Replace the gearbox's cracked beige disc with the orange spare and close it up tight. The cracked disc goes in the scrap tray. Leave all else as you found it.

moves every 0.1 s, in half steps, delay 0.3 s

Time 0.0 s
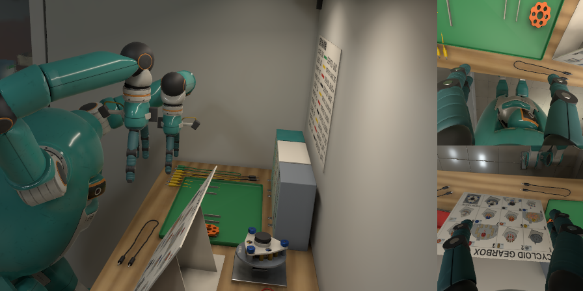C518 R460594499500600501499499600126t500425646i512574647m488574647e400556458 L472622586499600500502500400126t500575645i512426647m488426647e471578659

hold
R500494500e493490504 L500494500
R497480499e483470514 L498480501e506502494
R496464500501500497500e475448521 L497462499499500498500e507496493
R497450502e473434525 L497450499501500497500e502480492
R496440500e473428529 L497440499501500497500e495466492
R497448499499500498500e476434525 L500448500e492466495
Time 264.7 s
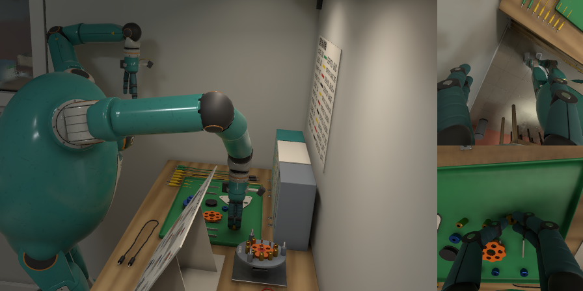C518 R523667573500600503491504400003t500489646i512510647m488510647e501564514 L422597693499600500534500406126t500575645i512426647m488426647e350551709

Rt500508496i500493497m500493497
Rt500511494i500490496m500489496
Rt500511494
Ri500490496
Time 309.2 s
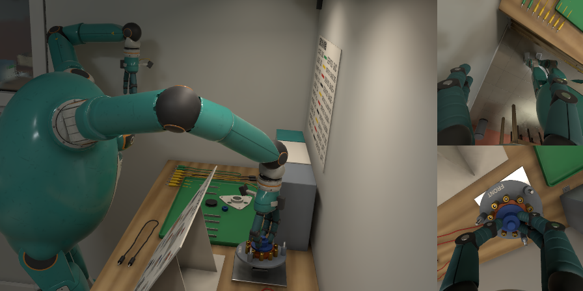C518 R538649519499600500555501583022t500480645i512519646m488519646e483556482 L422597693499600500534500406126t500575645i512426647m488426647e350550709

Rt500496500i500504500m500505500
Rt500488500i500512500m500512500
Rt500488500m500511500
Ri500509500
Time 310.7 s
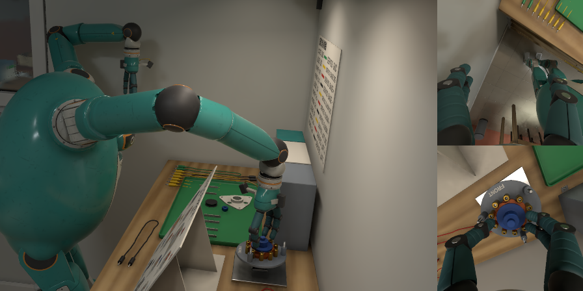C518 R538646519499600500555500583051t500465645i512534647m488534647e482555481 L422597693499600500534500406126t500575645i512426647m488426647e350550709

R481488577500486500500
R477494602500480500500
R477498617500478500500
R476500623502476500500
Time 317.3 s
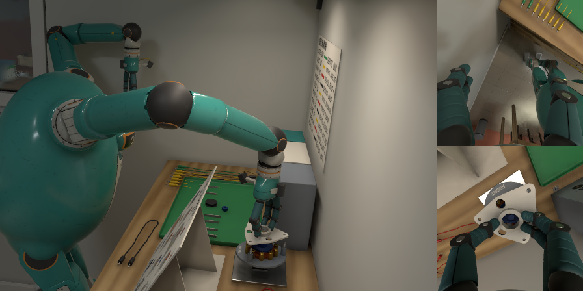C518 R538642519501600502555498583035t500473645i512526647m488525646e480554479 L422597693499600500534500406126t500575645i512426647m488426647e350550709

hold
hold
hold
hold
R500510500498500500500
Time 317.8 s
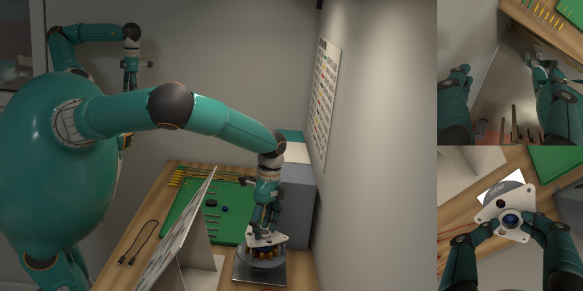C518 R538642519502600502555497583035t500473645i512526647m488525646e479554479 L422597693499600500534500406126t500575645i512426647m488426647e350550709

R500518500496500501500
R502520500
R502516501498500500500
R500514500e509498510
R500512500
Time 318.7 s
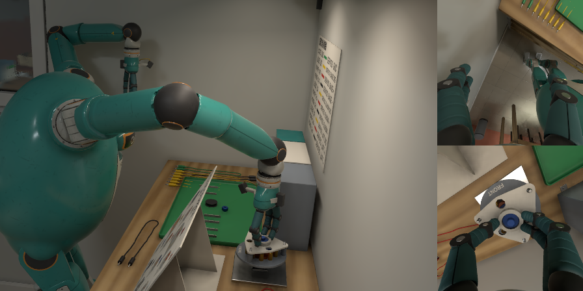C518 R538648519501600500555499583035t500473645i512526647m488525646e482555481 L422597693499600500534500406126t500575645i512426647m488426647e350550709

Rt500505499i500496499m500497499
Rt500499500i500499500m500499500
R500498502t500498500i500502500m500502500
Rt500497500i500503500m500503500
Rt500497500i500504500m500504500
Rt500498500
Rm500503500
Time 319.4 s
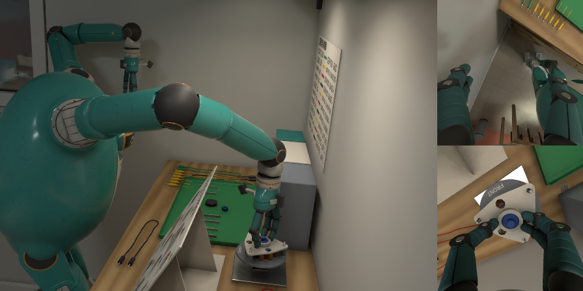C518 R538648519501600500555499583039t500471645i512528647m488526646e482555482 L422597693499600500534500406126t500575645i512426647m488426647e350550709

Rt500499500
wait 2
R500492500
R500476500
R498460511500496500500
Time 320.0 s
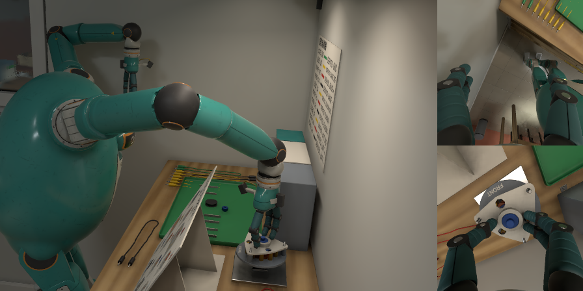C518 R538648519501600500555499583045t500469645i512531647m488530646e482555482 L422597693499600500534500406126t500575645i512426647m488426647e350550709

R495452532500488500500
R490452560500472500500
R483456591500448500500
R473466609498426500500
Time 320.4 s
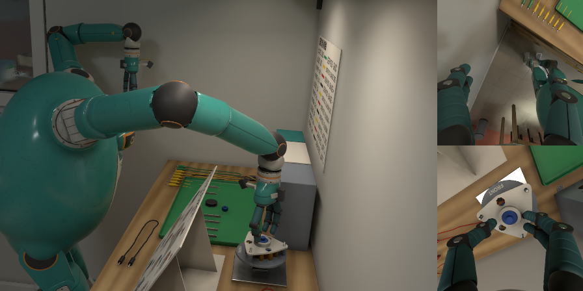C518 R538642521501600500553499585045t500468645i512531647m488531646e481552481 L422597693499600500534500406126t500575645i512426647m488426647e350550709

R467478619498412500500e533480560
R463492620498402500500e535482568
R461502620500396500500
R461512619500392502500
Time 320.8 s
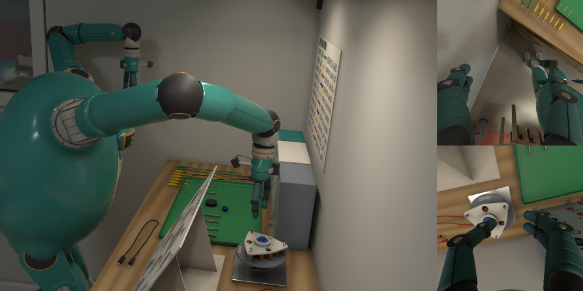C518 R533633541501600500512500599045t500468645i512531647m488531646e486548491 L422597693499600500534500406126t500575645i512426647m488426647e350550709

R464520616500392502500
R465528611500392500500
R467536609500392500500e532520589
R470546604500392500500
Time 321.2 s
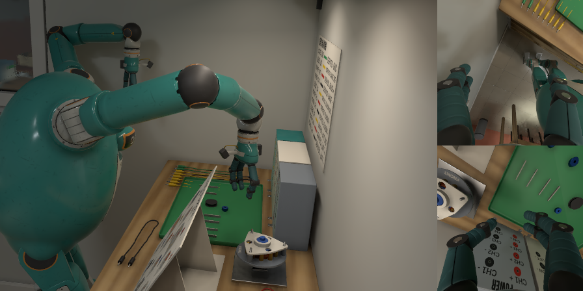C518 R525634568500600500437500578045t500468645i512531647m488531646e494549507 L422597693499600500534500406126t500575645i512426647m488426647e350550709

R475556599500392500500
R482568587500398500500
R492578568500408500500
R500574543500426500500
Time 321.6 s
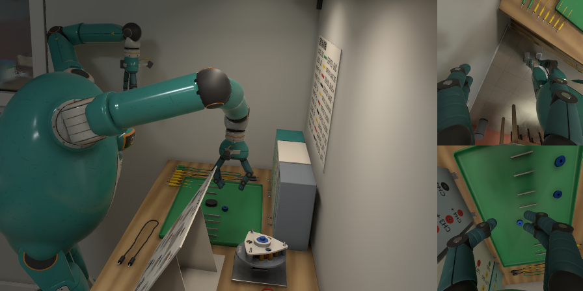C518 R517643591500600500400500507045t500468645i512531647m488531646e501556527 L422597693499600500534500406126t500575645i512426647m488426647e350550709

R507558519502450500500
R508534506502472500500
R504516501
hold
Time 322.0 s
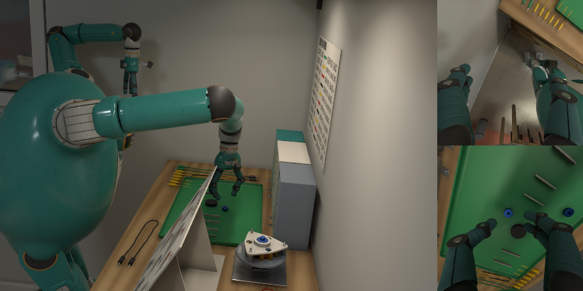C518 R516659604500600499415499447045t500468645i512531647m488531646e504568538 L422597693499600500534500406126t500575645i512426647m488426647e350550709

hold
R500498498500500500500
hold
R500500500
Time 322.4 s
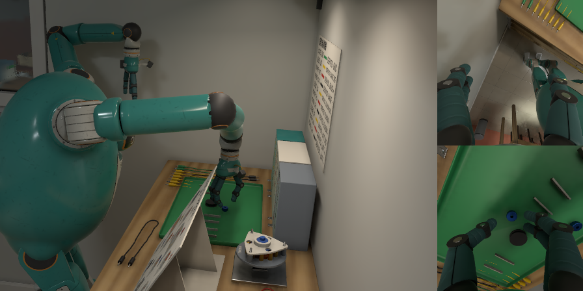C518 R516662604500600500420500441045t500468645i512531647m488531646e504570538 L422597693499600500534500406126t500575645i512426647m488426647e350550709

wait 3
Rt500504500i500495500m500495500
hold
Rt500504500i500495500
Rt500504500i500495500m500495500
Rt500501500i500499500m500499500
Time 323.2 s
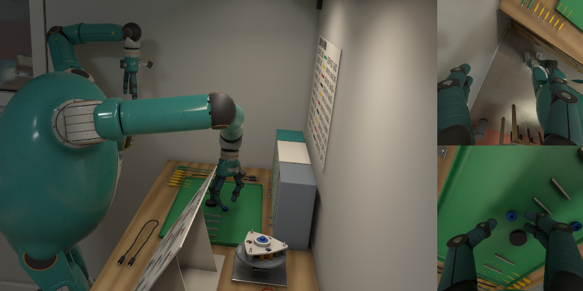C518 R516662604500600500420500441042t500470645i512529647m488529646e504570538 L422597693499600500534500406126t500575645i512426647m488426647e350550709

Rt500505499i500496499m500496499
Rt500501500i500499500m500499500
Rt500504499i500496499m500497499
Rt500500501i500500501m500500501
Rt500503500i500498500m500498500
R500506500t500498501i500501501m500501501
R501520498t500499500
R501526498i500501500m500501500
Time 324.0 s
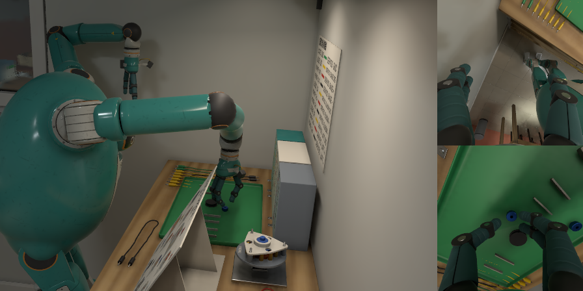C518 R516662604500600500420500441029t500476645i512522646m488523646e504570538 L422597693499600500534500406126t500575645i512426647m488426647e350550709

R500524498
R500516500
hold
hold
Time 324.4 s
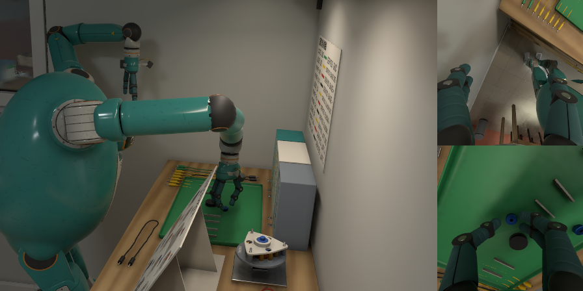C518 R517666604500600500420500441030t500476645i512523647m488523647e504572539 L422597693499600500534500406126t500575645i512426647m488426647e350550709

hold
Rt500508500i500491500m500492500
Rt500511500i500488500m500488500
Rt500511500m500488500
Rt500502499i500497499m500498499
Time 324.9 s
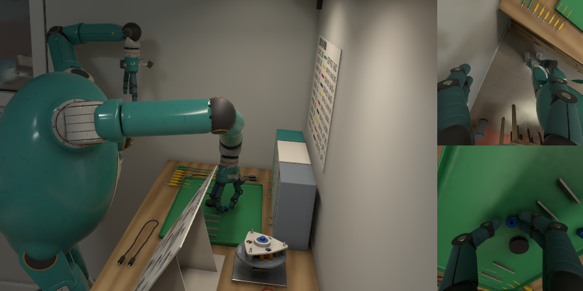C518 R516667604500600500420500441028t500477645i512522647m488522646e504573539 L422597693499600500534500406126t500575645i512426647m488426647e350550709

Rt500505498i500497498m500497498
Rt500509496i500494497m500494497
R501488498500496500500t500510496e498486499
R501464496500488500500t500510496i500493497m500492497
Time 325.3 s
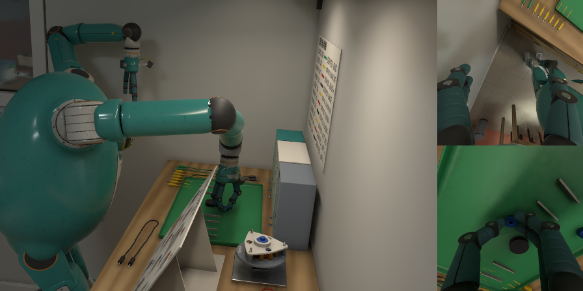C518 R516667604500600500420500441015t500483645i512514646m488515646e504573539 L422597693499600500534500406126t500575645i512426647m488426647e350550709

R504444485500470500500
R506436466500448500500
R514438437500430500500i500493498
R518442411500416502500
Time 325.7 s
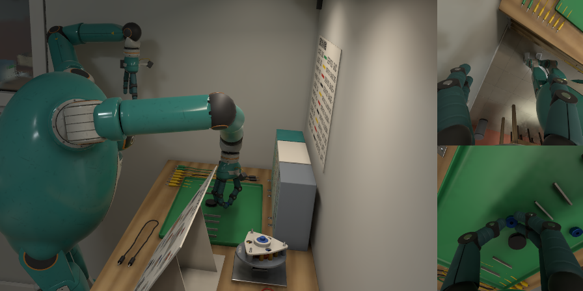C518 R517660602500600500427500432012t500485644i512514646m488515646e504568536 L422597693499600500534500406126t500575645i512426647m488426647e350550709

R517454393499410502500
R515464385498406500500
R517472383498406500500e467484397
R517476383500406500500e460486401
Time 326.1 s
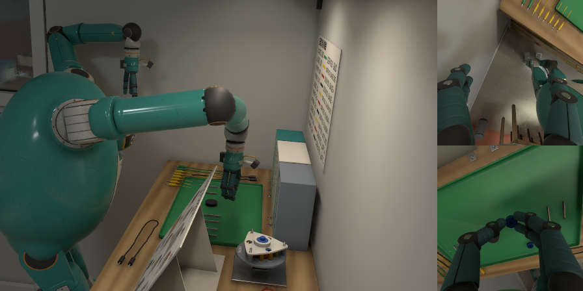C518 R521648584500600500478500403012t500485644i512514646m488515646e501562517 L422597693499600500534500406126t500575645i512426647m488426647e350550709

R517482383500406502500
R516488381499406502500
R516490379498404500500
R514492379500404500500
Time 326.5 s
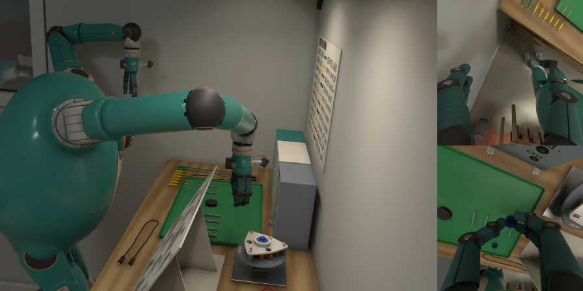C518 R524643559500600501546501411012t500485644i512514646m488515646e493560495 L422597693499600500534500406126t500575645i512426647m488426647e350550709

R512494380500406500500
R513498384498408500500
R511502392498414500500
R508504404500424500500
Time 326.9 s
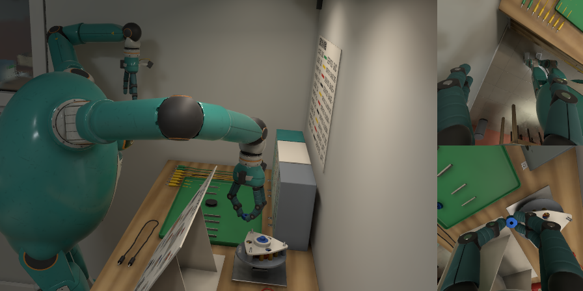C518 R528641532500600501593500463012t500485644i512514646m488515646e481561477 L422597693499600500534500406126t500575645i512426647m488426647e350550709

R504506423500440500500
R500512451500458500500
R498512474500476500500
hold
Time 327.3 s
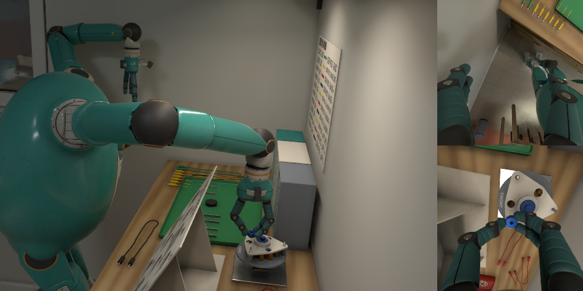C518 R529641511500600500598500518012t500485644i512514646m488515646e471561469 L422597693499600500534500406126t500575645i512426647m488426647e350550709

hold
hold
R500500500
hold
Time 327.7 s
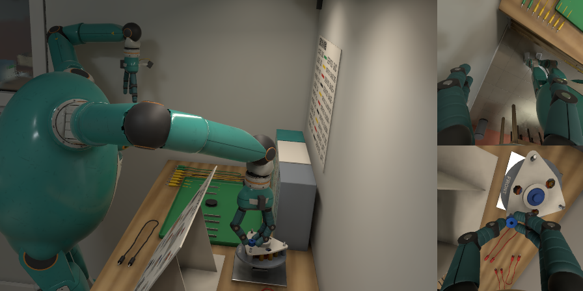C518 R529643508500600500596500528012t500485644i512514646m488515646e470562468 L422597693499600500534500406126t500575645i512426647m488426647e350550709

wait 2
R500504500500486500500
R500508500500474500500
R500510500500478500500e503496503
R500512500500488498500
R500514500500494498500
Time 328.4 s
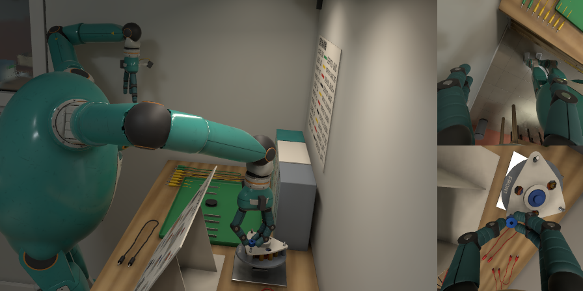C518 R529644508500600500593500537012t500485644i512514646m488515646e470562468 L422597693499600500534500406126t500575645i512426647m488426647e350550709

R498520499
R502508500
R500502500
hold
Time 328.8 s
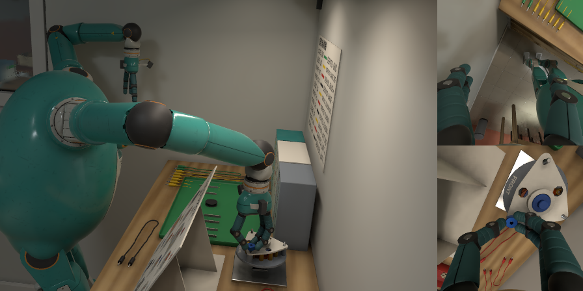C518 R529647508500600500590500543012t500485644i512514646m488515646e471562468 L422598693499600500534500406126t500575645i512426647m488426647e350550709

hold
R500500500500548500500
R500500502500598500500
R499502502500616500500
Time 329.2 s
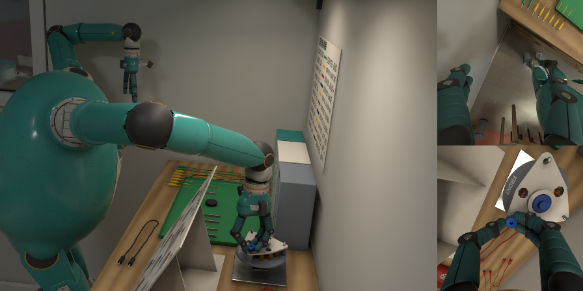C518 R529647508500600500590500543012t500485644i512514646m488515646e471562468 L422597693499600500534500406126t500575645i512426647m488426647e350550709

R500502502500616500500
R500500502500616500500e503494503 Le500500498
R500500502500616500500 Le502508500
R500500502502616500500
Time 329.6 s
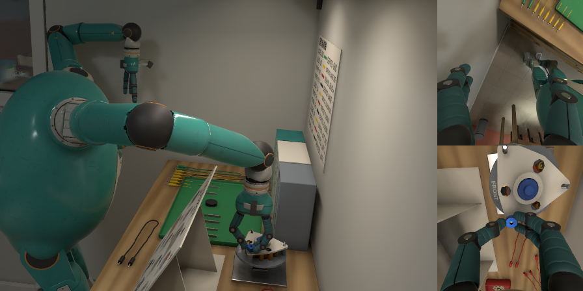C518 R529647508500600500594500466012t500485644i512514646m488515646e471562468 L422597693499600500534500406126t500575645i512426647m488426647e350550709

R500500502502616500500
R500500502500616500500e503496503
R500502502500616500500
R500502502500616500500
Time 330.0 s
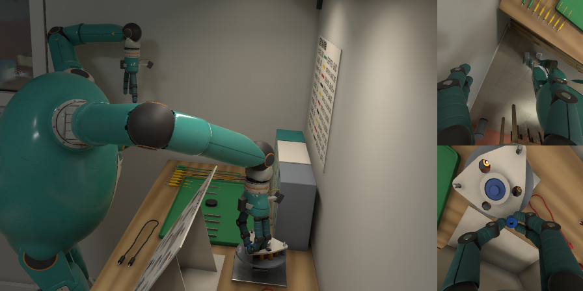C518 R529647508500600500534500406012t500485644i512514646m488515646e471562468 L422597693499600500534500406126t500575645i512426647m488426647e350551709

R500502502500616502500
R502500500500616500500e503494503 Le500500498
R502500500500616500500
R500500500502616500500
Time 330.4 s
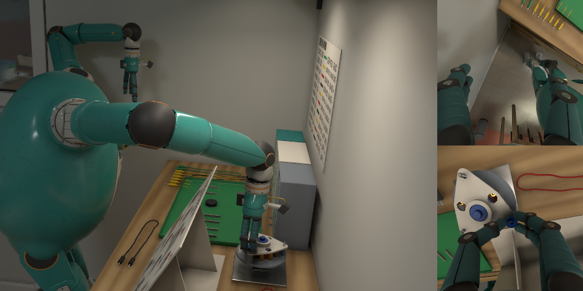C518 R530647508500600500450500413012t500485644i512514646m488515646e472562469 L422597693499600500534500406126t500575645i512426647m488426647e350550709

R500502500502616500500
R500500500500616500500
R500500500500616500500
R500500500500616500500e502496501
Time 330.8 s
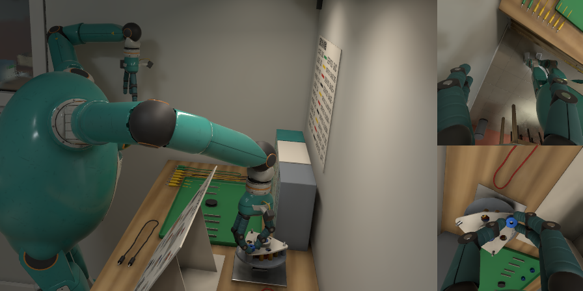C518 R530647508500600500402500482012t500485644i512514646m488515646e472561469 L422597693499600500534500406126t500575645i512426647m488426647e350550709

R500500500500616500500
R500502500500616500500
R500502500500608500500
R500500500500568500500
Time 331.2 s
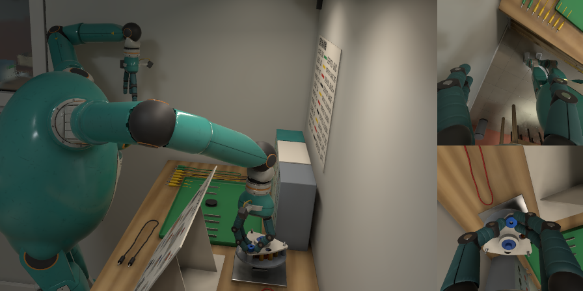C518 R530647507500600500423500564012t500485645i512514646m488515646e472561469 L422597693500600500534500406126t500575645i512426647m488426647e350550709

R500500500500524500500
hold
hold
R502500501500498500500t500504498i500496498m500497499
